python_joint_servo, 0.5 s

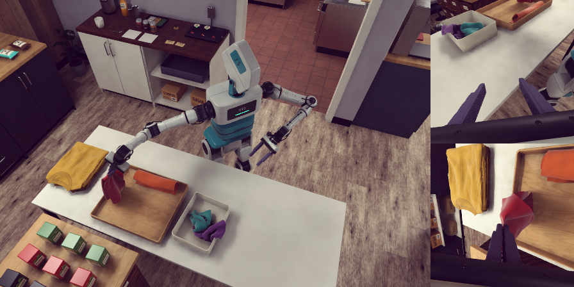R joints -45 72 79 69 -148 106 -4, 113 -856 268, -29 -44 -85, 69 52 -50, 3. L joints 60 58 -87 129 83 -35 -25, 326 16 132, 4 -77 -64, -100 -5 0, 77. Torso joints 406. Base. Camera 1269 -737 1721, -57 28 -77, 45 90 -1
right.servo_j([-0.784, 1.252, 1.383, 1.211, -2.581, 1.849, -0.078])
right.gripper.move(0.003)
left.servo_j([1.056, 1.005, -1.512, 2.254, 1.453, -0.619, -0.436])
left.gripper.move(0.077)
torso.move(0.406)
base.move(0.000, 0.000, 0.000)

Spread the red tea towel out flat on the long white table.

right.servo_j([-0.780, 1.248, 1.349, 1.233, -2.565, 1.851, -0.046])
right.gripper.move(0.000)
